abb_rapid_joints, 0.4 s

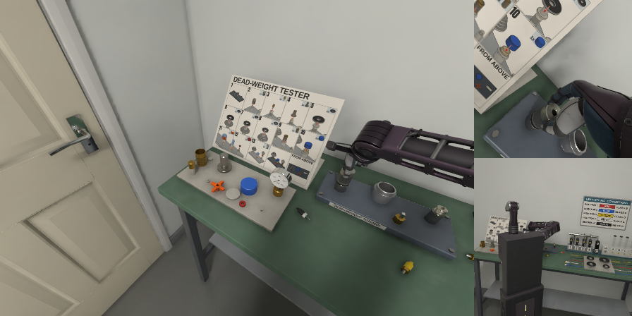R joints 112 69 -121 100 59 -67 76, 524 -395 97, -1 -2 -100, 81 -59 0, 28, tips 13 20 104, 19 59 106, 6 61 106, -8 36 47, -19 36 43. Torso joints 655. Base. Head -7 40. Camera 137 -15 507, 76 -9 -64, -12 -99 0
MoveAbsJ [112.1,68.7,-120.5,100.5,58.8,-67.5,75.7], vmax, fine, tool0;
g_MoveTo 27.8;
Set_thumb [12.7,19.6,104.1];
Set_index [19.5,59.1,105.6];
Set_middle [5.7,61.1,105.6];
Set_ring [-8.2,35.6,46.6];
Set_little [-18.5,35.6,42.5];
Set_torso [655.5];
Set_base [0.0,0.0,0.0];
Set_head [-7.2,39.5];

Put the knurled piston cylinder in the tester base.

MoveAbsJ [110.7,64.9,-119.6,99.1,59.2,-76.1,88.3], vmax, fine, tool0;
g_MoveTo 12.9;
Set_thumb [17.0,39.0,98.6];
Set_index [17.9,47.5,102.8];
Set_middle [5.7,48.0,101.2];
Set_ring [-8.3,34.8,47.2];
Set_little [-18.3,35.6,42.4];
Set_base [0.1,0.1,0.0];
